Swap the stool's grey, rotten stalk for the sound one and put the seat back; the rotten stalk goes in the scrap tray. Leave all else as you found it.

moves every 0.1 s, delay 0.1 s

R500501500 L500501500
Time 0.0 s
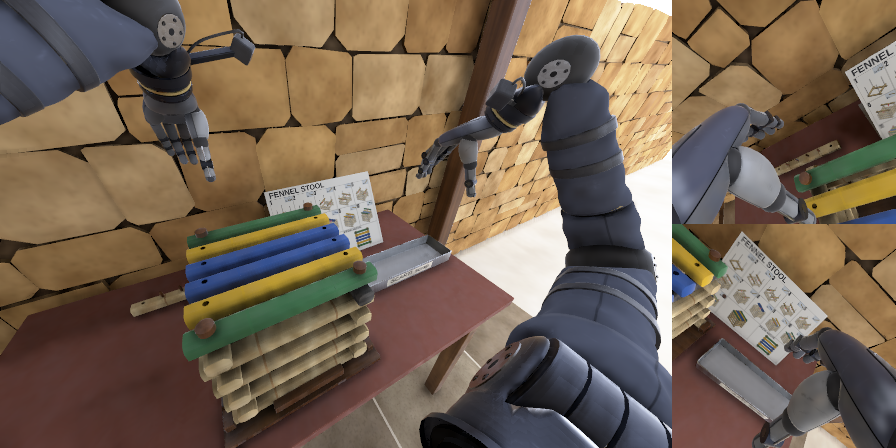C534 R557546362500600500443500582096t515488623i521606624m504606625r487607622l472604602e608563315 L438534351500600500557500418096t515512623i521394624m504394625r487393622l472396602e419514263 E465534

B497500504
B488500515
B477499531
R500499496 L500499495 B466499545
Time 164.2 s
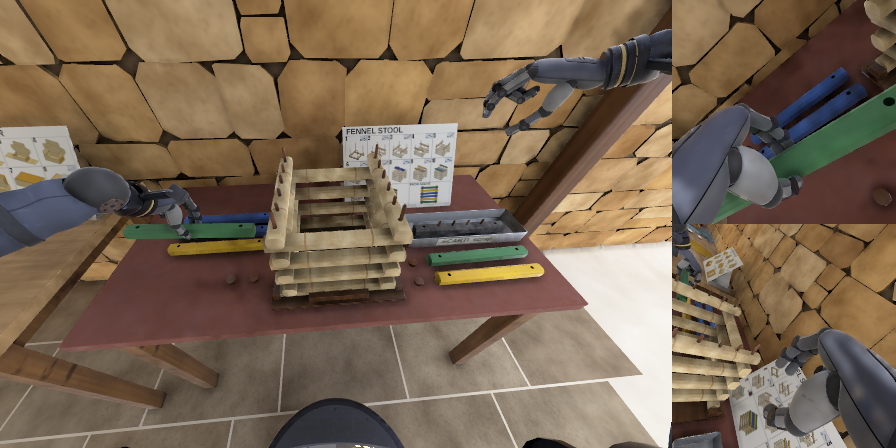C545 R582541367460589521421455541044t515518624i524576625m507576625r490540566l479539559e627542279 L408594348500600501508501400028t514476625i524433626m507432625r490458556l478458551e365546256 E499545

L502445500t504475492r499499500
L506446499
L511449497
L521454495
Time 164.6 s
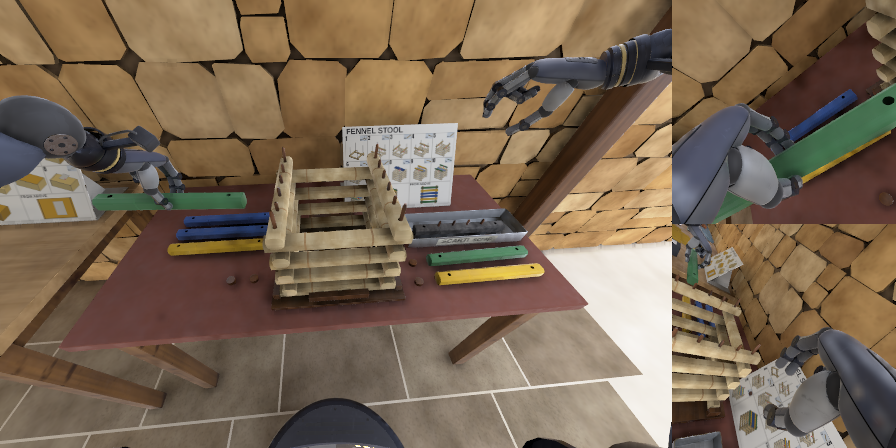C545 R582541367460589521421455541044t515518624i524576625m507576625r490540566l479539559e627542279 L410570348500600500508500400028t515476624i524433626m507432625r490457556l478458551e366540259 E499545

L531460492
L541470489e513476518
L548480487
L551490486
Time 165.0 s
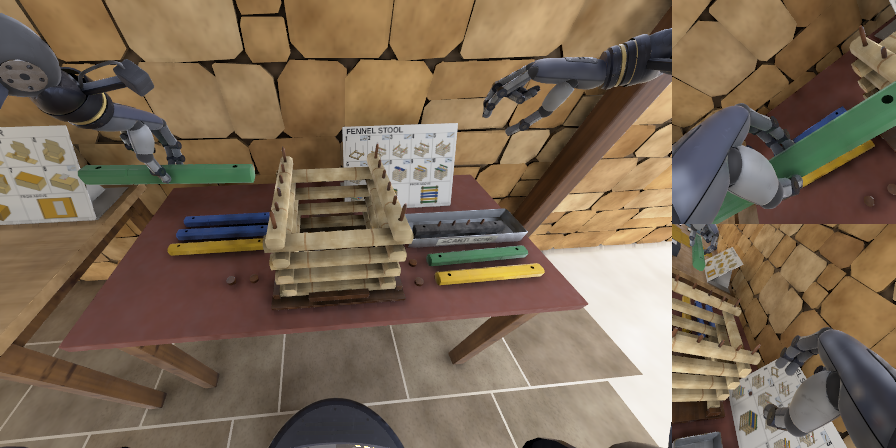C545 R582541367460589521421455541044t515518624i524576625m507576625r490540566l479539559e627542279 L424554344500600500508500400028t515476624i524433626m507432625r490457556l478458551e371530267 E499545

L552497486
L553501486e522479524
L554501485
L554500485
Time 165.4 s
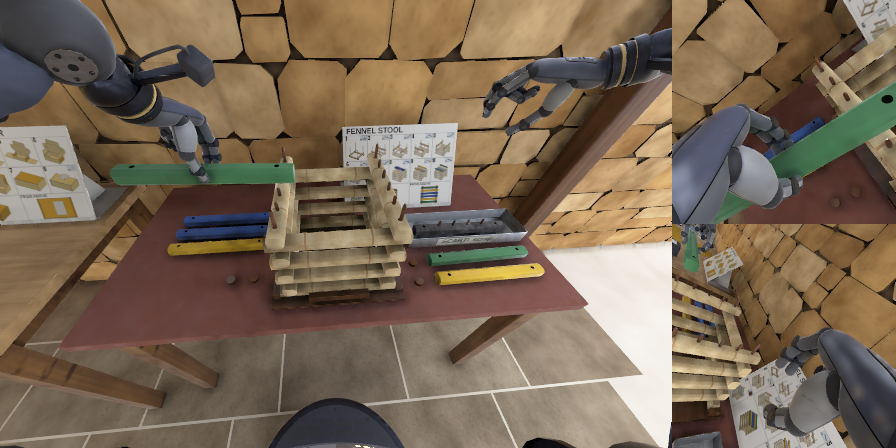C545 R582541367460589521421455541044t515518624i524576625m507576625r490540566l479539559e627542278 L447553338500600500508500400028t515476624i524433626m507432625r490457556l478458551e381522277 E499545

L553501485500499500500
L553501486e537477525
L552501487e540477523
L553501488e544480522
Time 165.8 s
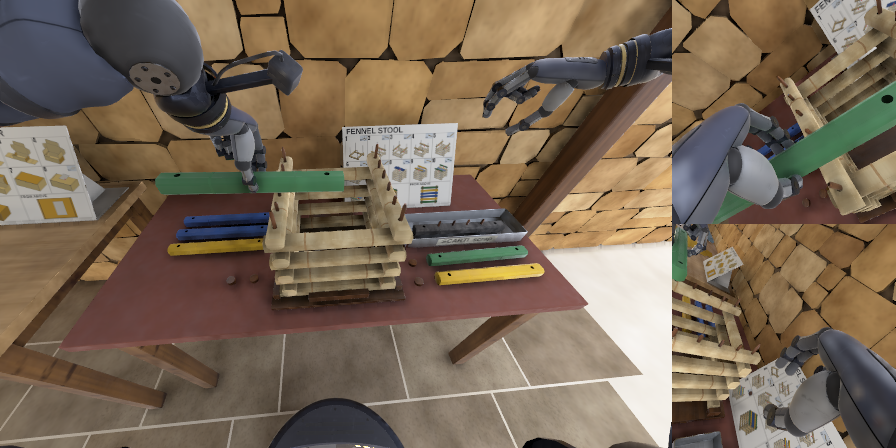C545 R582541367460589521421455541044t515518624i524576625m507576625r490540566l479539559e627542278 L470553332500600501509501400028t515476624i524433626m507432625r490457556l478458551e396512288 E499545

L553502491e547483521
L551504495e547487519
L546506499e544491516
L534506500
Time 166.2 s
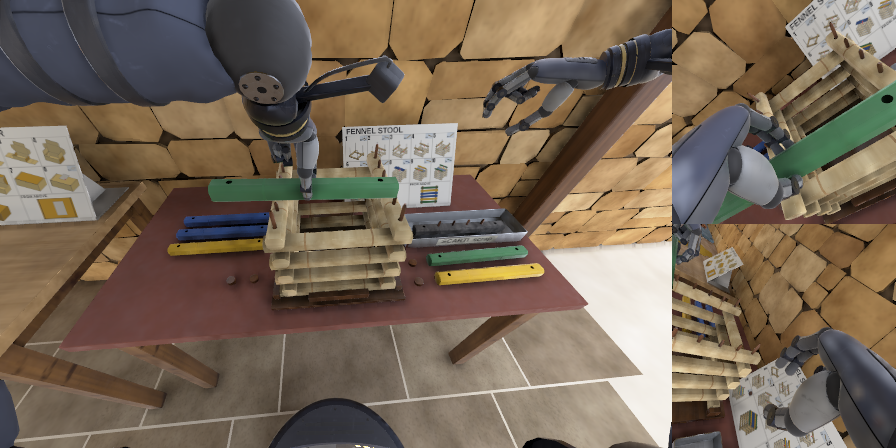C545 R582541367460589521421455541044t515518624i524576625m507576625r490540566l479539559e626542279 L493554329500600500509500400028t516476624i524433626m507432625r490457556l478458551e416506297 E499545

L521504501
L509502501
hold
hold
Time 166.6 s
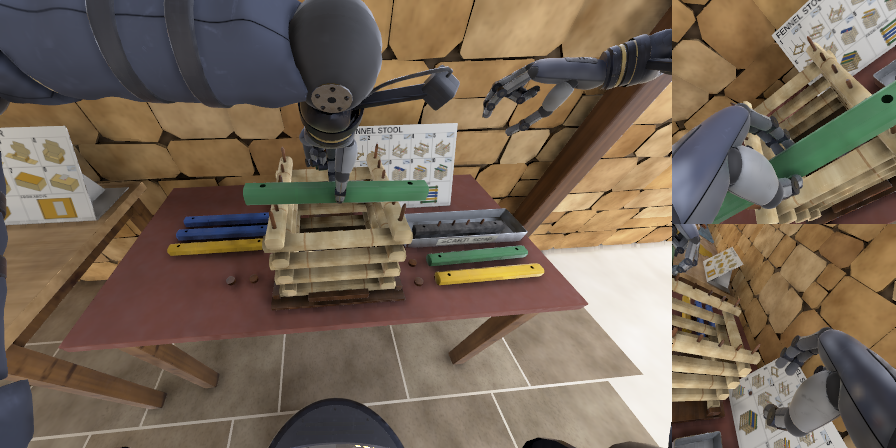C545 R582541367460589521421455541044t515518624i524576625m507576625r490540566l479539559e626542279 L501555329500600500509500400028t516476624i524433626m507432625r490457556l478458551e422506299 E499545

hold
L500505498500500498500
L500510497500500496500
L500513498
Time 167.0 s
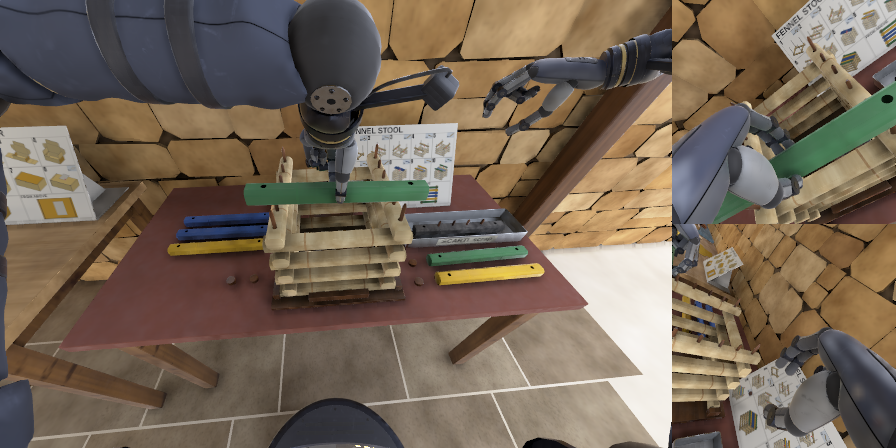C545 R582541367460589521421455541044t515518624i524576625m507576625r490540566l479539559e626542279 L501556329502600500509500400028t516476624i524433626m507432625r490457556l478458551e420507299 E499545

L499513500
L500511500
L500509500
L500506499
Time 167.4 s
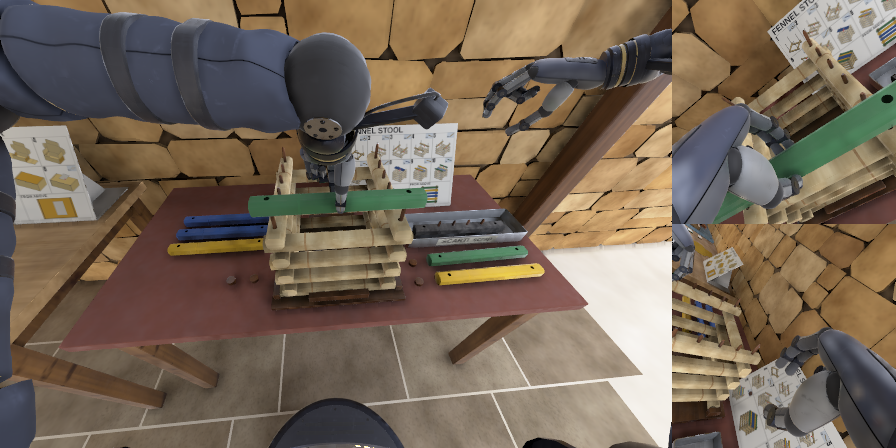C545 R582541367460589521421455541044t515518624i524576625m507576625r490540566l479539559e626542278 L501561329504600501509500400028t516476624i524433626m507432625r490457556l478458551e420509300 E499545

hold
hold
L500505500
L500509500t502476493i499514496m499511496
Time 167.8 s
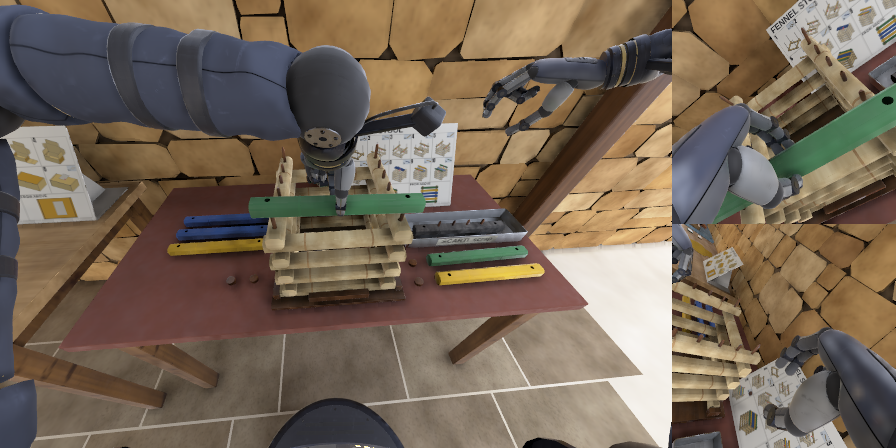C545 R582541367460589521421455541044t515518624i524576625m507576625r490540566l479539559e626542279 L501563329503600501509500400028t516476624i524433626m507432625r490457556l478458551e420510301 E499545

L500515499
L500518499
L500516499
L500511499t501482495i498510497m499508497
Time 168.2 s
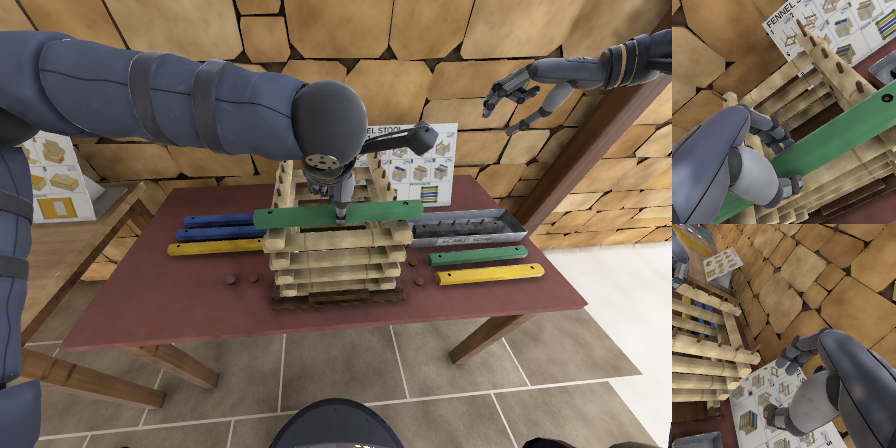C545 R582541367460589521421455541044t515518624i524576625m507576625r490540566l479539559e626542278 L501569329504600500509500400028t516476624i525433626m506432625r490457556l478458551e421513302 E499545

L500506500t500494499i499504499m500503499
Lt500501500i500499500m500499500
Lt500502500i501498500m500498500
Lt500503500i500497500m500497500
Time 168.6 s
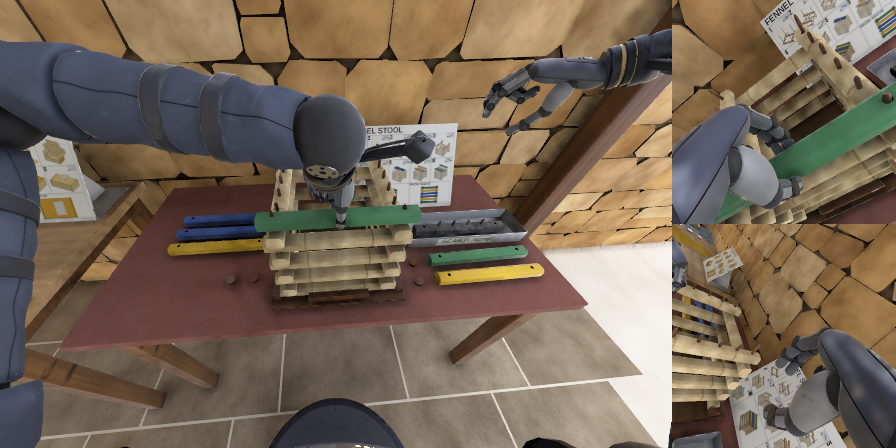C545 R582541367460589521421455541044t515518624i524576625m507576625r490540566l479539559e626542279 L501570329504600501509500400032t515478625i525431626m506431626r490457556l478458551e421513303 E499545

Lt500504500i500496500m500496500
Lt500505500i499493500m500495500r500502503l500502504
Lt500502500i500495500r501503504l500501503
Lr500502506l501502506
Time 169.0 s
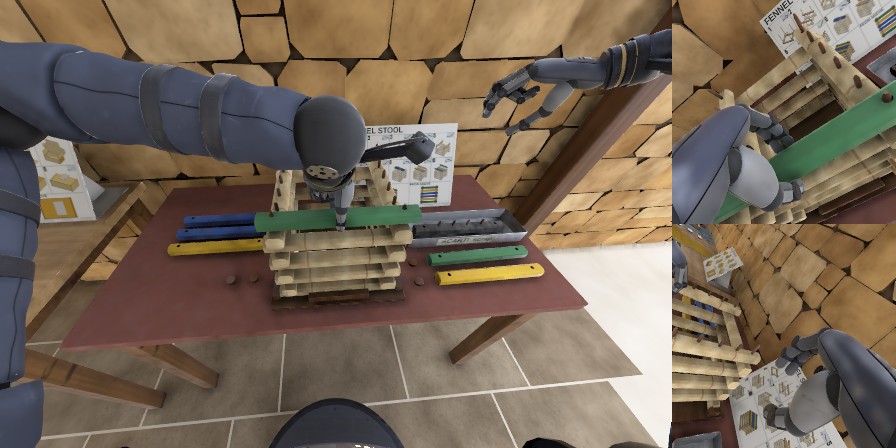C545 R582541367460589521421455541044t515518624i524576625m507576625r490540566l479539559e626542279 L501570329503600500509500400042t515482625i524424626m506425626r490459559l478460554e421513303 E499545

L500499501i500500499
L500494501l500500503
L499486500r500500502l500500502e498491494
L494474501r500500502e493487490
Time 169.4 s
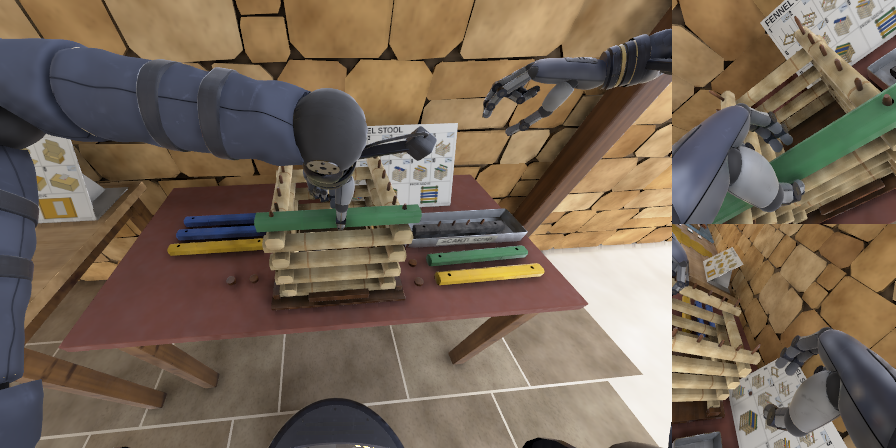C545 R582541367460589521421455541044t515518624i524576625m507576625r490540566l479539559e626542278 L501567329503600500509500400042t515482625i524424625m506425626r490460563l478461558e420511302 E499545

L486466504r500500502e486488487
L471475510r500500502l501500501
L457489516500500501500
L450498519
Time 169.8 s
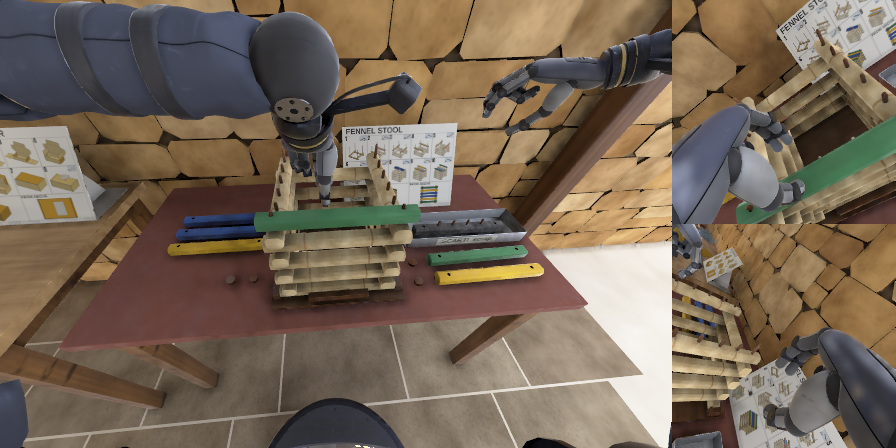C545 R582541367460589521421455541044t515518624i524576625m507576625r490540566l479539559e626542279 L489557333503600501509500400042t515482625i524424625m506425626r490460566l479461559e409510296 E499545

L449501519
L450501519e461515481
L450500519500500501500e465513479
L450499519i500501500
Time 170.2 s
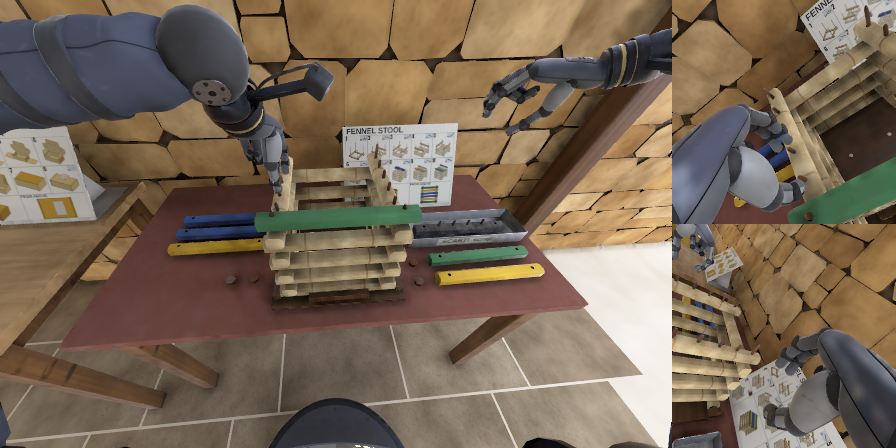C545 R582541367460589521421455541044t515518624i524576625m507576625r490540566l479539559e626542279 L468557342502600500508500400042t515482625i524424625m506425626r490460566l479461559e392517288 E499545

L450500519
L450501519500500501500
L450501518
L451502518e481513482
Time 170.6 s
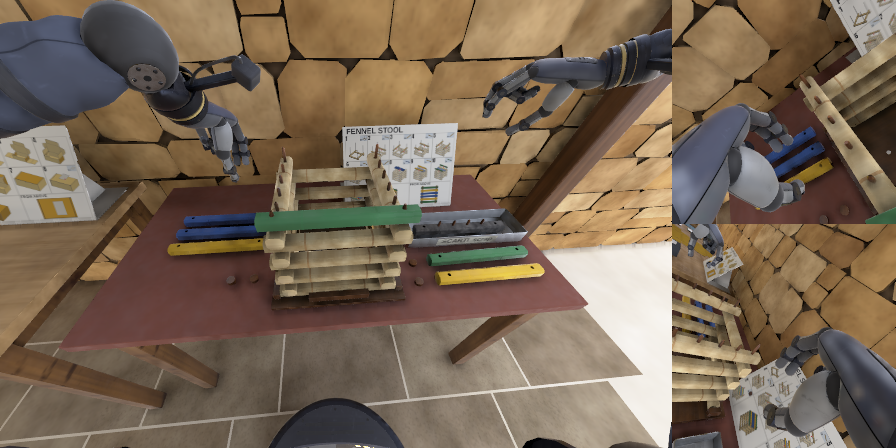C545 R582541367460589521421455541044t515518624i524576625m507576625r490540566l479539559e627542278 L446556350502600500508500400042t515482625i524425625m506425626r490460566l479461559e381525280 E499545

L451504519e484511483
L451509519500500501500
L453516519
L456524518
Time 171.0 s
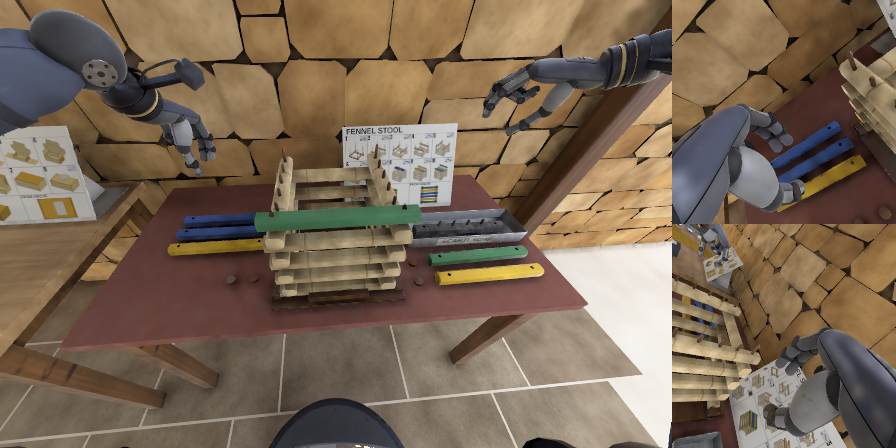C545 R582541367460589521421455541044t515518624i524576625m507576625r490540566l479539559e627542279 L425560358501600500508500400042t515482625i524425625m506425626r490460566l479461559e375531274 E499545

L460532515500499501500
L467540512
L474545510e493516493
L481549507e494514493
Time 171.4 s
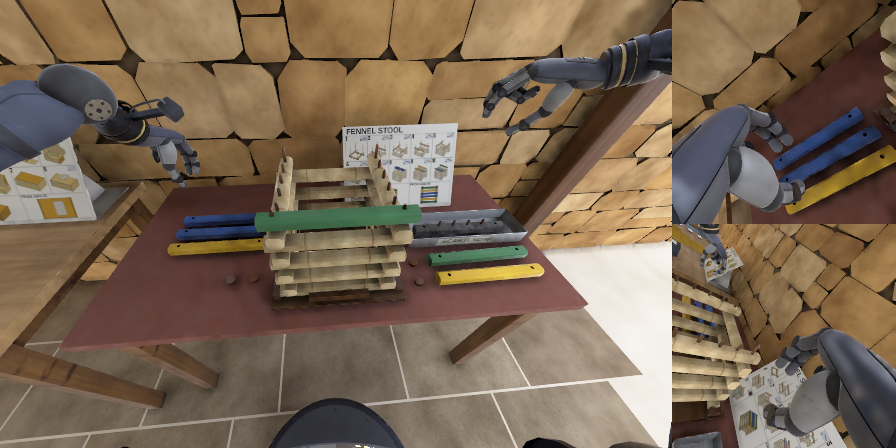C545 R582541367460589521421455541044t515518624i524576625m507576625r490540566l479539559e627542279 L410576363500600499509499400042t515482625i524425625m506425626r490460566l479461559e371538270 E499545

L488552504501500500500e495515495
L494554502e497515498
L498555500
L500555499
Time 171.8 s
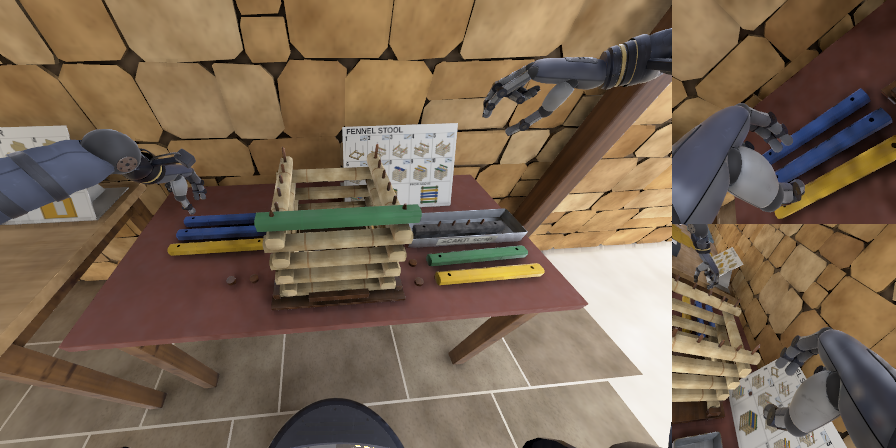C545 R582540367460589521421455541044t515518624i524576625m507576625r490540566l479539559e627542279 L406599365500600500509500400042t515482625i524425625m506425626r490460566l479461559e370545269 E499545

L501554499
L501551499
L500546500
L500534500e503509506
